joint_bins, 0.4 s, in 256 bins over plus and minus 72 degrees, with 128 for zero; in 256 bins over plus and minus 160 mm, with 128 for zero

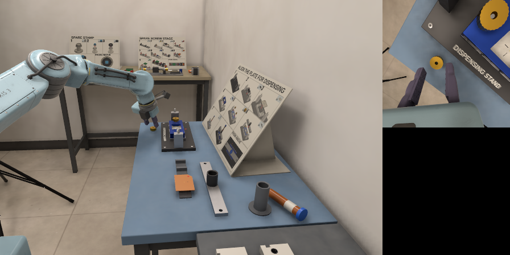R joints 9 74 -50 52 41 59 150, 737 -348 37, 30 -23 -93, -60 -80 0, 38. Torso joints 544. Camera -252 -386 436, 92 -10 -39, -10 -99 2

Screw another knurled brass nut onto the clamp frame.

130 133 128 121 128 128 131 135 128
